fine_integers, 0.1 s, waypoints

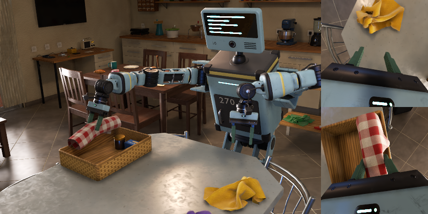R 736 -463 1053, 46 0 -89, 1 -100 1, 50. L 541 242 1082, 24 8 -97, 34 -94 1, 60. Base. Camera 1781 793 1685, -74 -59 -32, -61 79 -3
73599,-46263,105288,30464,183,7344,5046,54067,24171,108159,-30353,-5423,-3949,5971,0,0,0

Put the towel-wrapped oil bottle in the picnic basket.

73666,-46441,104486,30382,148,7367,4058,54063,24227,108202,-30338,-5410,-3974,5971,2,10,0
